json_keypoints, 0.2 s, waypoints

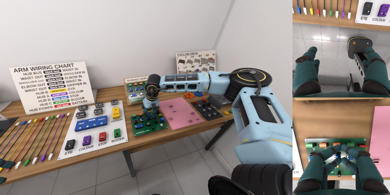R 505 -192 860, 17 -1 -98, -8 -100 -1, 0, tips 19 -7 130, 19 6 131, -19 7 130, -19 -6 130. L 333 360 991, 0 0 -100, 0 -100 0, 112, tips 19 66 131, 19 -66 131, -19 -66 131, -19 66 131. Base. Camera 133 -29 1303, 72 -27 -63, -35 -94 0
{"right": {"points": [483.8, -191.1, 978.0, 505.5, -182.3, 859.8, 503.8, -202.2, 859.7], "thumb": [18.5, -6.8, 130.0], "index": [18.6, 6.2, 130.7], "middle": [-18.6, 7.3, 130.1], "ring": [-18.6, -6.1, 129.8]}, "left": {"points": [333.7, 359.7, 1110.7, 333.4, 293.8, 990.7, 333.4, 425.5, 990.7], "thumb": [18.6, 66.1, 131.0], "index": [18.6, -66.1, 131.0], "middle": [-18.6, -66.1, 131.0], "ring": [-18.6, 66.1, 131.0]}, "base": [0.0, 0.0, 0.000]}

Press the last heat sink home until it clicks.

{"right": {"points": [481.7, -218.0, 979.0, 503.5, -209.3, 860.9, 501.8, -229.3, 860.8], "thumb": [18.5, -5.4, 129.6], "index": [18.6, 3.4, 129.2], "middle": [-18.6, 4.0, 129.4], "ring": [-18.6, -3.6, 128.8]}, "left": {"points": [333.1, 359.8, 1110.7, 332.9, 293.8, 990.7, 332.9, 425.5, 990.6]}, "base": [-0.1, 0.0, 0.000]}
